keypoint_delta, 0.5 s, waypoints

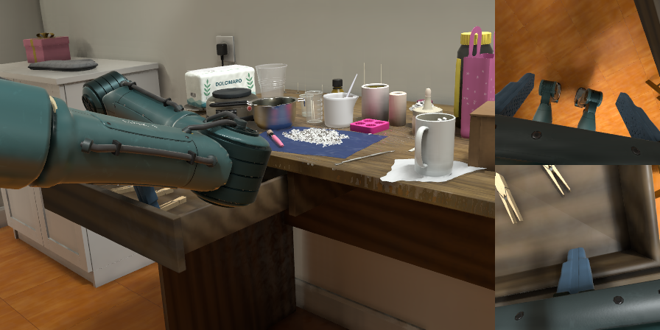R -180 338 890, 19 97 18, 69 0 -72, 0. L -514 119 870, 0 100 0, 100 0 -1, 110. Camera 384, -2 29 96, 100 6 0

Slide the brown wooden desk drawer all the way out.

R496503492498500501498500501 L500500500
